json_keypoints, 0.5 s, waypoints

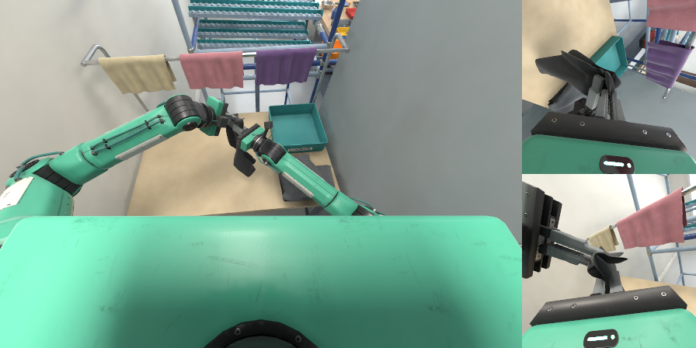R 612 113 392, 63 76 12, 77 -61 -19, 4. L 595 107 429, 57 -47 -67, 54 -39 74, 5. Base. Head 0 62. Camera 120 1 900, 47 0 -88, 0 -100 0
{"right": {"points": [535.9, 20.8, 377.5, 602.4, 119.9, 394.8, 621.2, 105.1, 390.1]}, "left": {"points": [526.1, 163.1, 509.5, 601.9, 101.9, 438.2, 588.1, 112.0, 419.4]}, "base": [0.0, 0.0, 0.000], "head": [-0.001, 1.082]}

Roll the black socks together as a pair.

{"right": {"points": [536.0, 20.7, 377.1, 604.0, 118.5, 394.2, 619.8, 106.1, 390.3]}, "left": {"points": [525.8, 163.3, 509.9, 601.0, 102.6, 437.8, 588.3, 111.8, 420.5]}, "base": [0.1, 0.0, 0.000], "head": [-0.002, 1.082]}
